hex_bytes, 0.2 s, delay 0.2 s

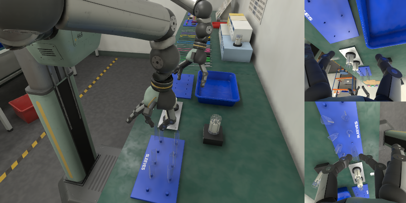R 4 425 469, -9 99 3, -93 -10 35, 14, tips 0 -16 145, 23 91 138, 0 16 147, -23 91 138. L 171 463 818, -22 93 -30, 80 0 -60, 105, tips 0 62 145, 23 -102 129, 0 -61 147, -23 -102 129. Base. Camera 568, -2 58 81, 100 3 0

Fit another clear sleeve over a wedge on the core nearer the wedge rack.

62E8437EE7EA8037E4FFE80080080080080080080080080080080080080680080080080080028C800800800800800800800800800800800800800800800
